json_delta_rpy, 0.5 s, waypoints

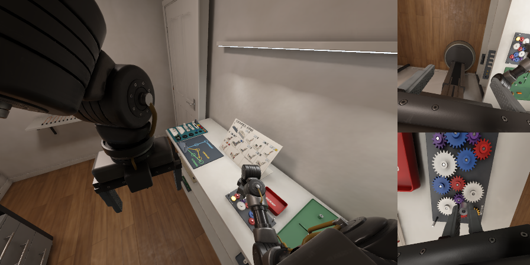R 419 -429 73, 0 -1 -100, -41 91 0, 15. L 316 -1 536, 0 0 -100, 0 -100 0, 110. Base. Head -23 34. Camera 132 -34 799, 76 -32 -57, -39 -92 0

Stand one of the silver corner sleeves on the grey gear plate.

{"right": {"position": {"x": 56.4, "y": 46.2, "z": -0.3}, "rotation": {"roll": 0.2, "pitch": -0.4, "yaw": -8.9}, "grip": 0.00}, "left": {"position": {"x": -0.1, "y": -0.2, "z": 0.3}}, "base": {"forward": -0.1, "left": 0.0, "turn_left": 0.0}}
